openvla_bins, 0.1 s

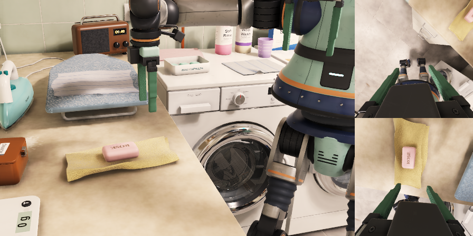R -72 -41 961, 0 92 39, -35 -37 86, 70. L 275 -150 844, -1 92 39, -86 -20 46, 80. Camera 472, 1 -92 -39

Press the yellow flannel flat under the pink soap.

done
